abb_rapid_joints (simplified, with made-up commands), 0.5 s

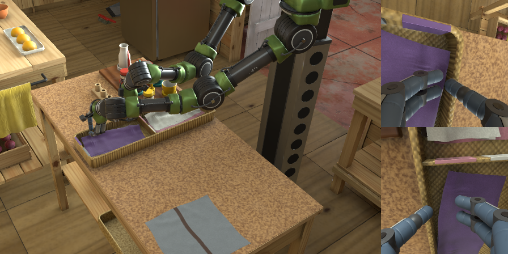R joints -26 37 76 -43 -109 -94, 651 -23 75, 10 4 -99, -27 96 1, 29, tips 0 -24 146, 12 22 146, -12 23 146. L joints -7 49 44 58 -65 98, 806 10 62, 25 -32 -91, 25 -89 38, 3, tips 0 9 143, 12 -10 145, -12 -11 145. Torso joints 536. Base. Camera 986 1447 1183, -31 -73 -61, -93 36 3
T_ROB_R: MoveAbsJ [-26.1,36.9,76.3,-42.7,-109.2,-93.6], v10, fine, tool0;
T_ROB_R: g_MoveTo 29.3;
T_ROB_R: Set_thumb [0.0,-23.9,145.6];
T_ROB_R: Set_index [11.5,22.4,146.3];
T_ROB_R: Set_middle [-11.5,22.6,146.5];
T_ROB_L: MoveAbsJ [-6.8,49.3,43.8,58.0,-65.0,98.1], v10, fine, tool0;
T_ROB_L: g_MoveTo 2.7;
T_ROB_L: Set_thumb [0.0,9.2,142.9];
T_ROB_L: Set_index [11.5,-10.4,144.8];
T_ROB_L: Set_middle [-11.5,-10.7,144.8];
Set_torso [535.7];
Set_base [0.0,0.0,0.0];

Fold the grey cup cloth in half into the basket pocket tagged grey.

T_ROB_R: MoveAbsJ [-25.3,36.3,85.1,-39.6,-111.5,-100.5], v80, fine, tool0;
T_ROB_R: g_MoveTo 43.5;
T_ROB_R: Set_thumb [0.0,-31.5,145.6];
T_ROB_R: Set_index [11.5,29.9,146.4];
T_ROB_R: Set_middle [-11.5,30.1,146.5];
T_ROB_L: MoveAbsJ [-6.3,48.5,55.3,50.1,-71.6,112.0], v100, fine, tool0;
T_ROB_L: g_MoveTo 37.9;
T_ROB_L: Set_thumb [0.0,27.5,145.3];
T_ROB_L: Set_index [11.5,-26.7,146.5];
T_ROB_L: Set_middle [-11.5,-26.8,146.4];
Set_base [-0.1,0.0,0.0];
